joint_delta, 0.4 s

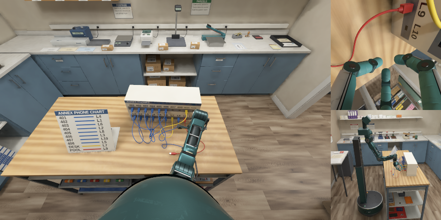R joints 22 24 88 4 -111 18, 556 -211 118, 53 -37 -76, 57 -51 64, 23, tips 0 -16 153, 24 14 153, -14 8 153. Torso joints 837. Base. Head 0 50. Camera 107 0 828, 64 0 -77, 0 -100 0

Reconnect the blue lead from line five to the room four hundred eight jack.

R433504457398485647500i500500500m500500499 B500500500
